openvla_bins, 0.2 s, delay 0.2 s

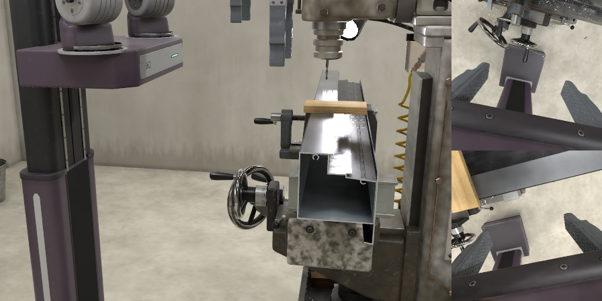R 97 -166 952, 0 96 27, -20 27 -94, 110. L 36 -318 1293, 0 96 28, -20 27 -94, 110. Camera 1326, -1 -96 -27

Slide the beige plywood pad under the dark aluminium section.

134 131 141 125 136 112 220 128 128 128 128 128 128 255
